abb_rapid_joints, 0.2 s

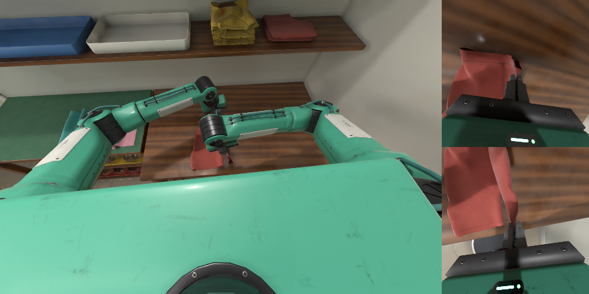R joints 58 21 -87 124 52 -116 94, 388 -63 908, 17 -25 -95, 4 -96 27, 3. L joints 62 15 -80 85 61 -72 71, 607 -52 857, 14 -25 -96, 5 -96 26, 3. Torso joints 697. Base. Camera 118 -8 1467, 44 -5 -90, -11 -99 0
T_ROB_R: MoveAbsJ [58.1,20.8,-86.6,124.1,52.4,-115.7,93.8], vmax, fine, tool0;
T_ROB_R: g_MoveTo 3.2;
T_ROB_L: MoveAbsJ [61.5,15.3,-80.1,84.8,60.6,-72.4,71.3], vmax, fine, tool0;
T_ROB_L: g_MoveTo 2.8;
Set_torso [697.2];
Set_base [0.0,0.0,0.0];

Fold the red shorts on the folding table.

T_ROB_R: MoveAbsJ [63.1,13.4,-92.1,119.1,56.3,-115.3,98.3], vmax, fine, tool0;
T_ROB_R: g_MoveTo 0.3;
T_ROB_L: MoveAbsJ [60.2,19.9,-79.1,88.2,61.1,-68.6,67.5], vmax, fine, tool0;
T_ROB_L: g_MoveTo 0.5;
Set_torso [696.2];
